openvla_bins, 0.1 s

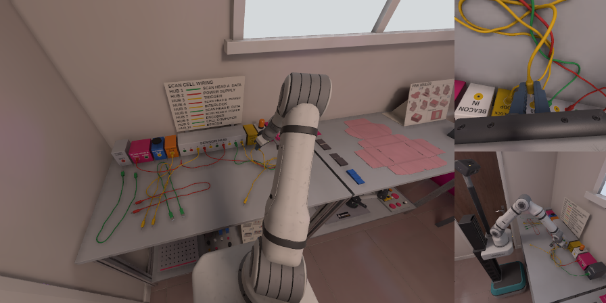R 177 -23 930, -24 47 85, -78 43 -45, 11. Base. Camera 727, 0 -72 -70

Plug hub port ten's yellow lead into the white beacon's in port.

139 121 140 128 142 142 0 128 128 128
